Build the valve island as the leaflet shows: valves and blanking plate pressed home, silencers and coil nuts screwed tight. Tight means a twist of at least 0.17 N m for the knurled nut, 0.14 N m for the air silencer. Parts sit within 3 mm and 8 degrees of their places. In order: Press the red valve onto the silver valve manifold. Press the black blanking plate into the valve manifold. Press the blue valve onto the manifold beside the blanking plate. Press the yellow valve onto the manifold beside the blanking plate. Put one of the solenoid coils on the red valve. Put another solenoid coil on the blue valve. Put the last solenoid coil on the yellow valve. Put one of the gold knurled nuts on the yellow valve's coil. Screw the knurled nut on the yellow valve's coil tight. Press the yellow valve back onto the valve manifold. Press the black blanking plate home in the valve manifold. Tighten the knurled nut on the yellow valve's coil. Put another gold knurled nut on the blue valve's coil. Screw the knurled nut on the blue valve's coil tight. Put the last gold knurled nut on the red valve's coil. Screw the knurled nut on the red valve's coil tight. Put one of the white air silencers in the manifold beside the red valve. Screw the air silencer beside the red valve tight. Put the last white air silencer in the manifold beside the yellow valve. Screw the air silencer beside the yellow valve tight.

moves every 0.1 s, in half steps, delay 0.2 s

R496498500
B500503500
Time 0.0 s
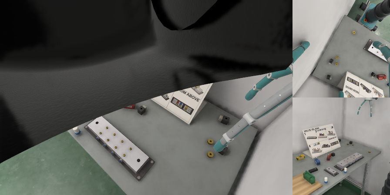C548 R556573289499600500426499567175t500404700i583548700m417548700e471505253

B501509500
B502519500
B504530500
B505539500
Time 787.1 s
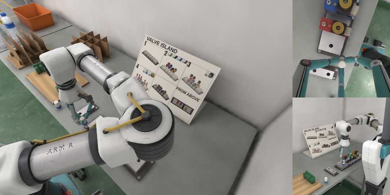C548 R437652351499600500418499443017t500488699i512508699m485509699e501574290

R538504517
R527504512
R515502507
hold
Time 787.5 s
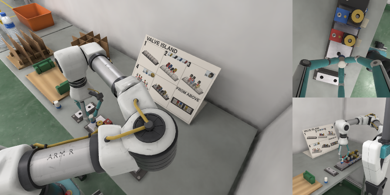C548 R445652354500600500417500444017t500488699i512508699m485509699e501576287

hold
hold
hold
R498500500500500502500
R500502500
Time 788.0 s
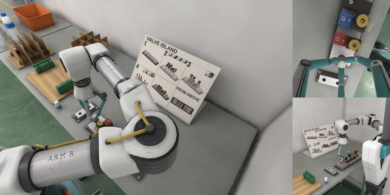C548 R447653355500600500417500444017t500488699i512508699m485509699e501576286

R500506502498502504500
R500506502
R498504502498500502500
R498502500
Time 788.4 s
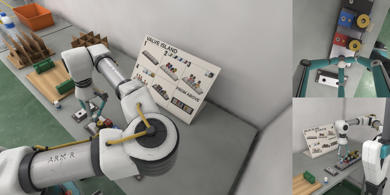C548 R447654355498600499417498444017t500488699i512508699m485509699e502577286

hold
R496502500
R496502500
R496502500
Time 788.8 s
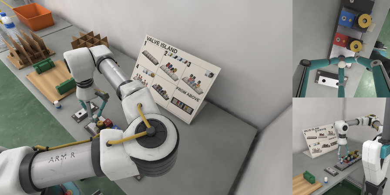C548 R447654355497600499417497444017t500488699i512508699m485509699e502577286

R496502500
R496502500
R496502498t500507497m513494495
R498502498
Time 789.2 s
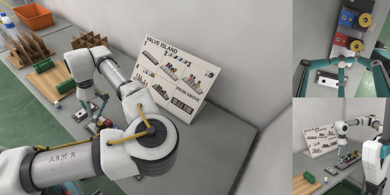C548 R447655355497600499417497444017t500488699i512508699m485509699e502578286

R498502498
R498502500
R498502500
hold
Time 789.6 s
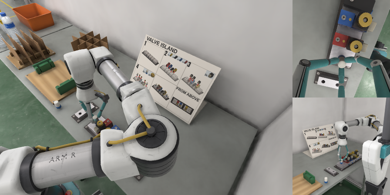C548 R447656355497600499417497444017t500488699i513508699m485509699e502578286

R498502500
hold
R498498500
hold
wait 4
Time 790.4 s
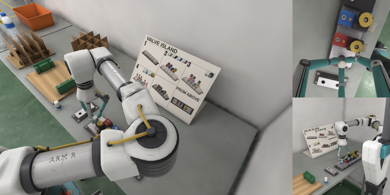C548 R447656355497600499417497444017t500488698i513508699m485509699e502578286

hold
R498498500500504500500
R498500500500510500500
R498500500500520500500
R498500498500530500500t500506499m512492496
R498500498500536500500
R498500498500540500500
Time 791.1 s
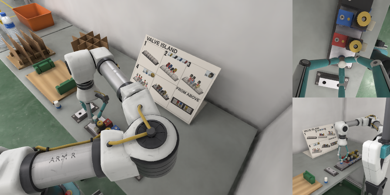C548 R447656355497600499413497451017t500488698i513508699m486510699e502578285

R498500500500542500500i487496496
R498500500500542500500
R496500500500542498500
R496500498500542498500
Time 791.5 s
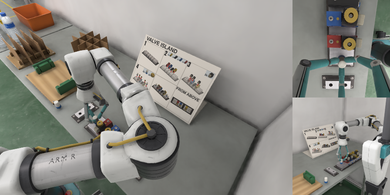C548 R447656355497600500404497473017t500488699i513508699m486510699e502578285

R496500498500542500500
R498500498500542500500e501496492
R496500498500540500500
R496500498498540500500m511491496
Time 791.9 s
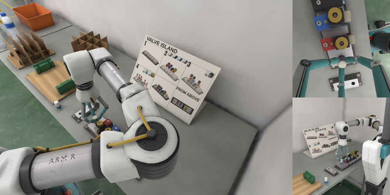C548 R447656355497600501400497498017t500488699i513508699m486509699e502578284

R498498500500496500500
hold
hold
hold
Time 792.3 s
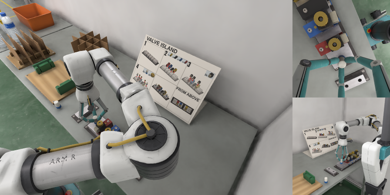C548 R446656354497600501401497510017t500488699i512509699m485508699e502578284

Ri488494496m513494496
hold
Rt500505498i490495496m511495496
Rt500502500i496498499m504498499
Rt500499500i501500500m499500500
Rt500499500i501501500m499500500
Rt500498500i501501500m498501500
Rt500497500i501501500m498501500
Rt500496500i503502500m497502500
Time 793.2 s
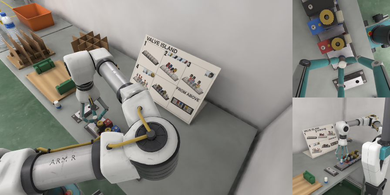C548 R447656354497600501400497506022t500486699i514511699m483509699e502578284

Rm499501500
Rt500496500i502500500
Ri501499500m502499500
hold
Rt500499500i501499500m501500500
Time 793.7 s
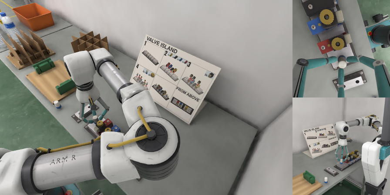C548 R447656354497600501400497506028t500480699i517511699m482510699e502578284

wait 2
R496498500500494500500
R496498500500486500500
R496498500500476498500
R496498500500468498500
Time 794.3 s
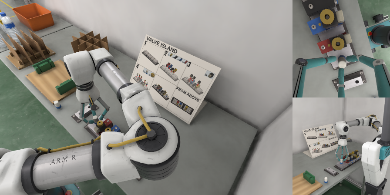C548 R447656355497600501400497503029t500479699i518511699m482510699e502578284

R494498501500464498500
R494498501500462498500
R494500501500462498500
R494500503500462498500
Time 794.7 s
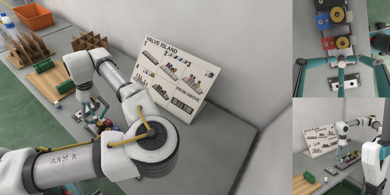C548 R446656355498600500402498482029t500479699i518511699m482510699e502578286

R496500502500462498500
R496498502500462498500e500498496
R496498500502462498500
R496496500502464498500
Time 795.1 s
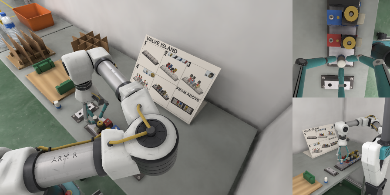C548 R446656355499600500409499459029t500479699i518511699m482510699e502579287

R496502498500468498500
R498500502500476500500
R498498500500486500500
hold
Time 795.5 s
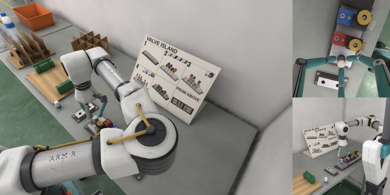C548 R446657355500600500419500442029t500479699i518511699m482510699e501579287

hold
hold
Rt500503500i498498500m502499500
R496498500t500505500i496497500m503498500
Rm503498500
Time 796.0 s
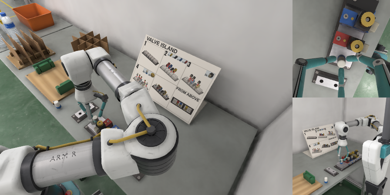C548 R446656355500600500420500440028t500480699i518510699m483510699e502579287

Rt500505500i496498500m503498500
Rt500505500i499500500m503498500
Rt500499500m504498500
Rt500503499i495497498m503498499
Rt500508497i489494496m508496497
R498498500500506500500t500509497i489493496m508495496
R498498500500542500500
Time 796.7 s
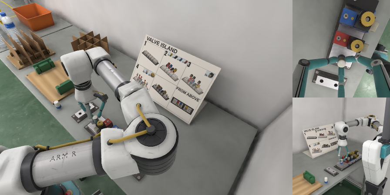C548 R446656355500600500420500440019t500485700i514508700m487508699e502579287

R498498500500580500500m508495497
R498498500500608500500
R498496500500618500500i489495497e500492496
R498496498500622500500
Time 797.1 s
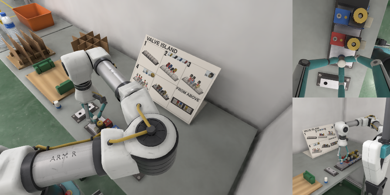C548 R446657355499600500406500466017t500486699i514507699m487508699e502579287

R498498498500614498500
R496498498500580500500i488494496m508493497
R496498500500540500500t500508498i487494496
hold
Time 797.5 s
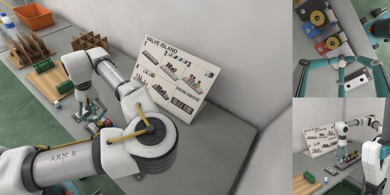C548 R446657355500600500407500536017t500486699i514508700m488508699e501577287

Rm509494497
Rt500509497
Rt500507498i490495497m507495498
Rt500502499i497498499m502498499
Rt500499500i501500500m499500500
Rt500499500i501501500m499501500
Rt500498500i501501500m498501500
Rt500498500i502501500m498501500
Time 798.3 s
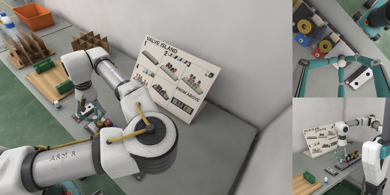C548 R446656355500600500411499545022t500483699i516508700m485509699e501577287

Rt500497500i503502500m497502500
Rt500497500m498501500
Ri501501500
Rm499500500
R498498498500494500500t500499500
R498498500500464500500
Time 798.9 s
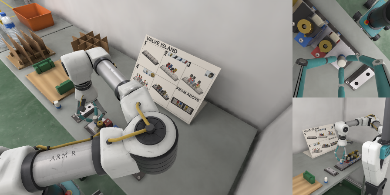C548 R446657355500600500411500545028t500480699i519510700m483510699e501577287

R496498500500428500500
R496498500500404498500
R496498500500394498500
R496496500500394500500e501504494
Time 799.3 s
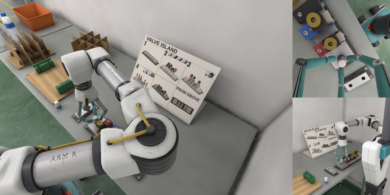C548 R446657355500600500401499512029t500479699i519510700m482510699e502579287

R496496500500396500500
R498498500500416500500
R498498498500440500500
R498498498500468500500
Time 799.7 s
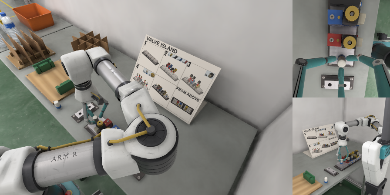C548 R446656355500600500412500452029t500479699i519510700m482510699e502579287

hold
hold
hold
Rt500503500i496498499m502499500
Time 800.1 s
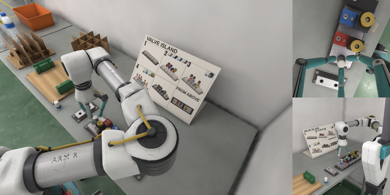C548 R446656355499600500420500440029t500479699i519510700m482510699e502580287

Rt500505500i494497499m504498500
Rt500505500
Rt500505500i496498500m504498500
Rt500505500i500501500m504498500
Rt500502499i497499499m503499499
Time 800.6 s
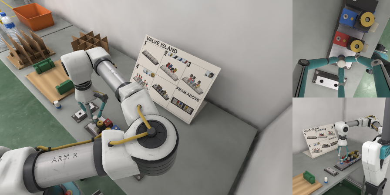C548 R446656355499600500420500440019t500485700i514508700m486508700e502580287

Rt500505498i492495497m508495497
Rt500507497i489493496m510494496
R496498500500506500500
R496498500500540500500i490495497
R496498500500580500500e500494496
R496498500500608498500
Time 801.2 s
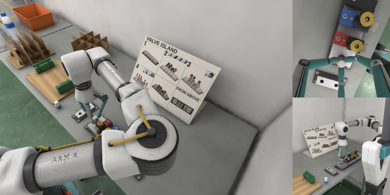C548 R446656355499600500416499446017t500486699i514507699m487508699e502580287

R496498500500618498500
R496496500500620500500
R496498500500614500500t500507498i488496496m509493497e499494494
R496498500500580500500
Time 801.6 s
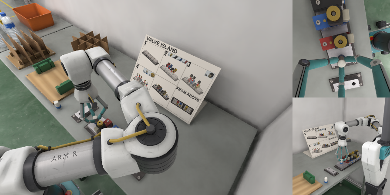C548 R446656355500600500401500511017t500485699i514507699m487508699e502578287

R496498500500542500500t500508497m509493496
Ri487496496
R496498500500502500500t500509497m510493496
hold
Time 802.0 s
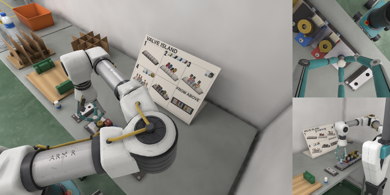C548 R446656355500600500411500546017t500485699i514507699m487507699e501577287

Rt500507498i490497497m508495497
Rt500502499i497499499m503498499
Rt500499500i501500500m500501500
Rt500499500i501501500m499501500
Rt500499500i502501500m498501500
R498498500t500498500i502502500m498501500
Rt500497500i502502500m498502500
Rt500498500m498501500
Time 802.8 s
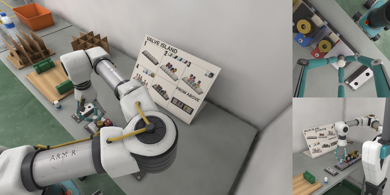C548 R446656355500600500411500545025t500481699i517508699m484509699e501577287

R498498500500494500500i501501500m498501500
R498498500500464500500t500499500i501501500
R498498498500428500500
R498498498500404500500
R496498498500394500500i500501500e501506492
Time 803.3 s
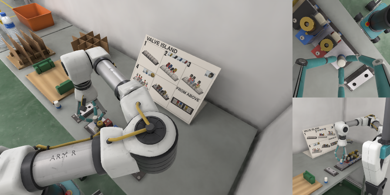C548 R446656355500600500404500528028t500479699i518510699m482510699e501578287

R496498500500392500500
R496496500500396500500
R498498500500416500500
R498498500502440500500
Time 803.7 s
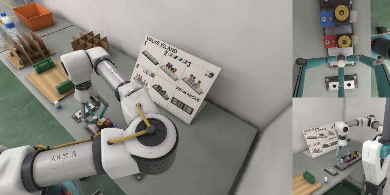C548 R446656355499600500407499464029t500479699i518510699m482510699e502579287

R498500500502468498500
hold
hold
R496498498500500500500
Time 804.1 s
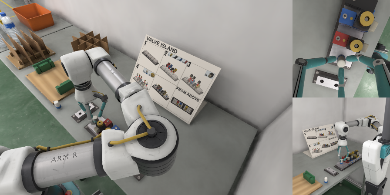C548 R446656355500600500420500440029t500479699i518511699m482510699e502580287

hold
Rt500502500i498499500m502499500
Rt500504500i496498500m504498500
Rt500504500i496498500m504498500
Rt500504500i496498500m504498500
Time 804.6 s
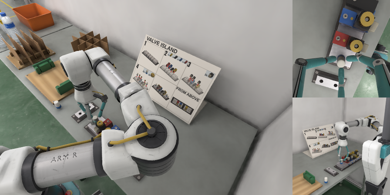C548 R446656355500600500420500440026t500481699i517510699m483510699e502580287

Rt500504500i496497500m504498500
Rt500499500i496497500m500499500
Rt500503499i496497498m505497498
Rt500508497i491495496m510494496
R498498502500506500500
R498498502500540500500
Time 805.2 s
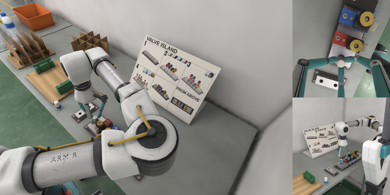C548 R446656355500600500420500440018t500484699i513507699m487508699e502580287

R498498502500580500500
R498498500500610500500i490495496
R496498500500620500500e500494496
R496498500500620500500
